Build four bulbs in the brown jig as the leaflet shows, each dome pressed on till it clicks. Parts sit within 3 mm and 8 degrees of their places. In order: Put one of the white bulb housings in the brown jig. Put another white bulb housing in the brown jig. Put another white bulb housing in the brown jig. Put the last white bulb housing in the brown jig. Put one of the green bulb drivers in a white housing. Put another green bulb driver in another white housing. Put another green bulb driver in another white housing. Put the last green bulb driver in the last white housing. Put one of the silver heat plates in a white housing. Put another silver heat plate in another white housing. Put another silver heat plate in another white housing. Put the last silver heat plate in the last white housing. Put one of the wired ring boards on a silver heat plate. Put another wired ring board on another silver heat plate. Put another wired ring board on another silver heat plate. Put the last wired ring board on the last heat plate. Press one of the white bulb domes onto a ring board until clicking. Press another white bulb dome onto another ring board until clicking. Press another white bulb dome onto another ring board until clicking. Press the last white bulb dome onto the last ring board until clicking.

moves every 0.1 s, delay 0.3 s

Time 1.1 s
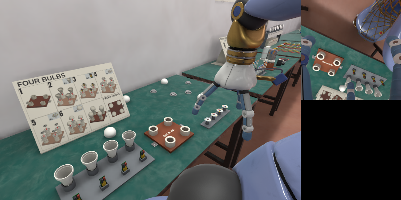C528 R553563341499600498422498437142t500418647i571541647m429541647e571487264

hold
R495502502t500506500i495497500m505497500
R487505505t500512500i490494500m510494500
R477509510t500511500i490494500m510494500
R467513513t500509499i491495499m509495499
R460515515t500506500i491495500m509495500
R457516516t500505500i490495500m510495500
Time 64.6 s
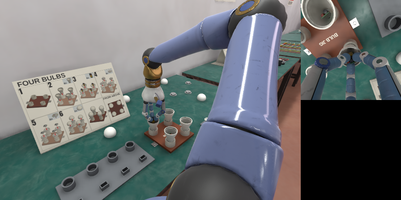C528 R502599393498600500405498532009t500489647i511506646m488507646e554506337

Rt500493500i505503500m495503500
Rt500489500i508505501m492504500
Rt500490500m494503500
hold
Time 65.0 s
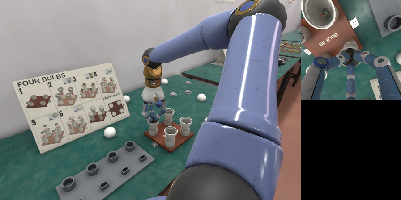C528 R502599393498600500405498532015t500486647i514508646m485509646e554506337

hold
hold
hold
hold
R500498500
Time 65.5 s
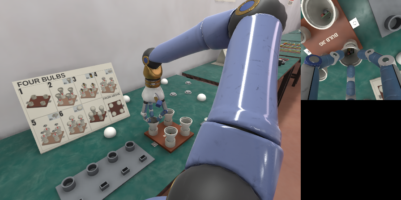C528 R502599393498600500405498532032t500476647i521512647m480512646e554506337

R500493500e498490500
R500485500e498482500
R500479499e500479500
R500474499e500477498
R500475500e500478499
R500478500e500480500
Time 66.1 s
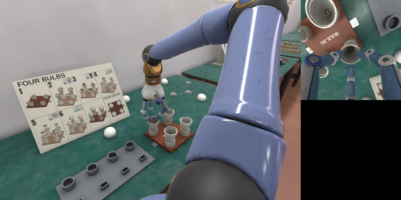C528 R502594393498600500405498532032t500476647i521512647m480512646e553499337

R500481500e500481500
R500482500e500481500
R500481500e500481500
R500481500e500481501
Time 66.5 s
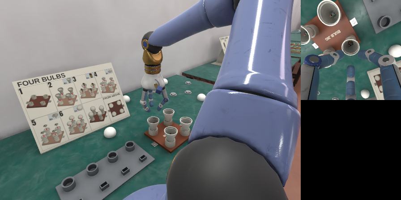C528 R502582393498600500405498532032t500476647i521512647m480512646e553490337

R500486500e500482502
R499494500e500490502
hold
hold
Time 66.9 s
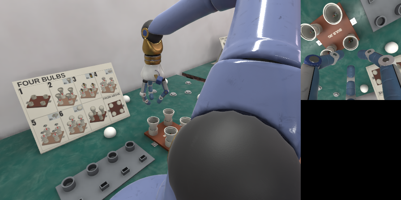C528 R502575393498600500405498532032t500476647i521512647m480512646e553482337

hold
hold
hold
B500498500
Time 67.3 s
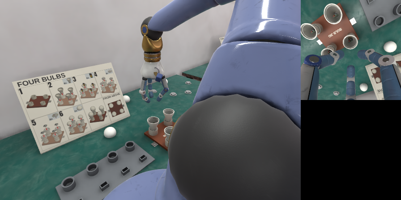C528 R502575393498600500405498532032t500476647i521512647m480512646e553481337

B500494500
B501489500
B501484500
B501480500
R501499500 B502475500
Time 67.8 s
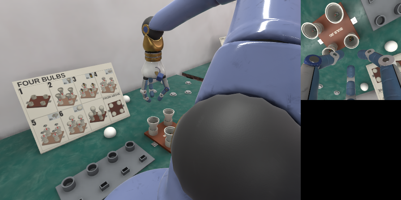C528 R504575395498600500405498532032t500476647i521512647m480512646e555481339

B502471500
B502467500
B502463500
B502459500
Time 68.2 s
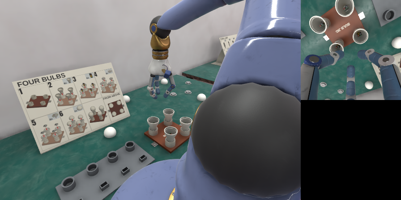C528 R512575403498600500405498532032t500476647i521512647m480512646e563481347

B503456500
B503453500
B503451500
B503449500
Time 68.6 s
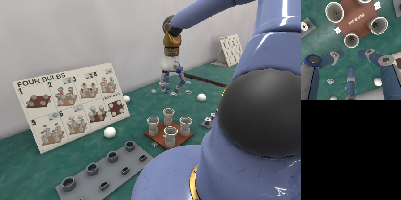C528 R525574415498600500405498532032t500476647i521512647m480512646e576481359

R500500500 B503446500
B503445500
B503444500
B503443500
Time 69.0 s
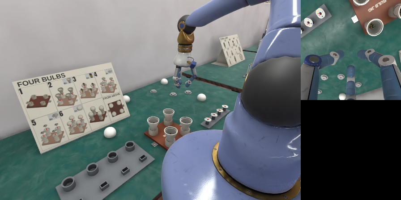C528 R541574431498600500405498532032t500476647i521512647m480512646e592481375

B504443500
B504444499
B503444500
B503445500
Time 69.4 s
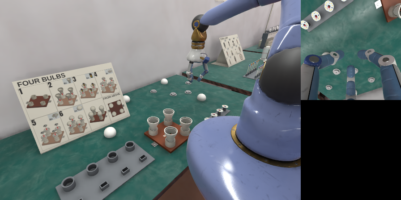C528 R560575448498600500405498532032t500476647i521512647m480512646e610481392

B503447500
B503448500
B503450500
B503453500
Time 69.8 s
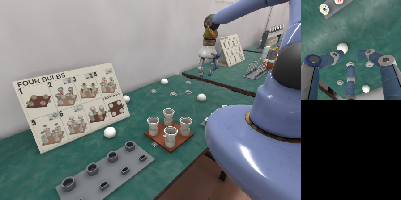C528 R577575465498600499405498532032t500476647i521512647m480512646e628481409

B503456500
B503459500
B502463500
B502467500
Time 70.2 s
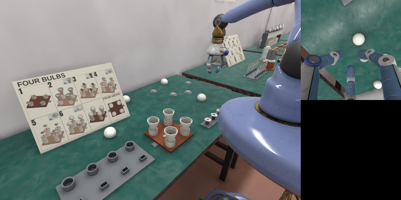C528 R592575480498600500405498532032t500476647i521512647m480512646e643481424

B502470500
B501474500
B501479500
B501484500
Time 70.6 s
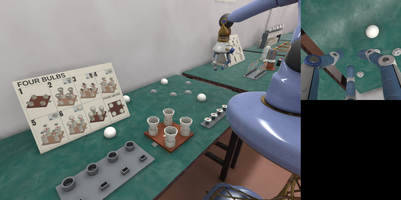C528 R603575491498600500405498532032t500476647i521512647m480512646e654481435

B501489500
B500493500
hold
hold
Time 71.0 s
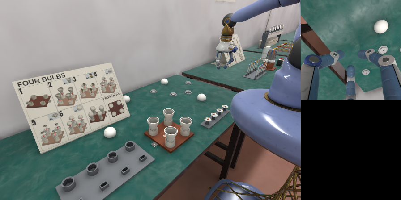C528 R609575496498600499405498532032t500476647i521512647m480512646e660481440

hold
hold
hold
hold
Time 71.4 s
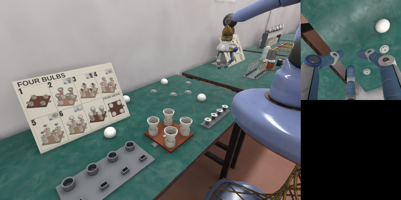C528 R609575496498600500405498532032t500476647i521512647m480512646e660481440

R490505500t500496500i503502500m496502500
R479510500t500491500i508505500m492505500
R466516500
R457521500
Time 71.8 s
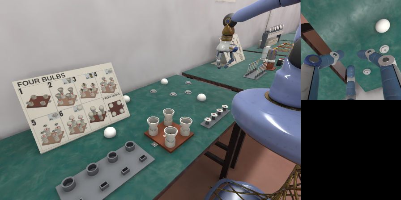C528 R608575496498600499405498532033t500475647i521512647m479512646e659482441

R452523501
R451523501
R451524500
R451524500
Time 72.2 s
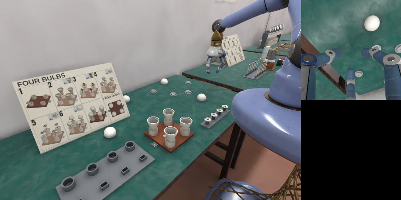C528 R590584497498600499405499532050t500467647i528517647m472517646e648488450

R450525500
R450525500
R450525500
R451524500
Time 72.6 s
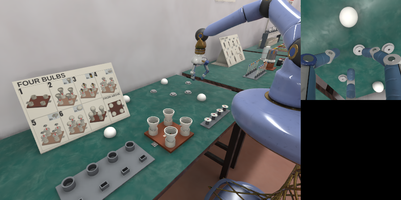C528 R568595497499600499405499532050t500467647i529517647m472517646e631498458

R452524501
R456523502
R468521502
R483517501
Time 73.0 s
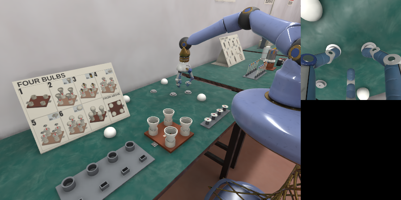C528 R546606497499600499405499532050t500467647i529517647m472517646e611511460

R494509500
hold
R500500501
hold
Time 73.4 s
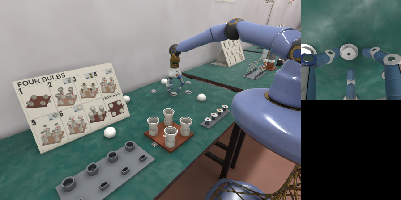C528 R537614497498600499405499532050t500467647i529517647m472517646e602519459

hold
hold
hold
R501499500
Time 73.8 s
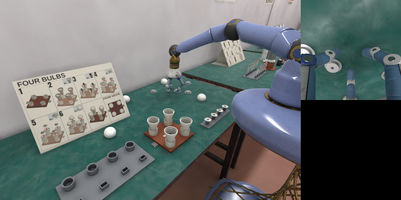C528 R537614497498600500405498532050t500467647i529517647m472517646e602519459

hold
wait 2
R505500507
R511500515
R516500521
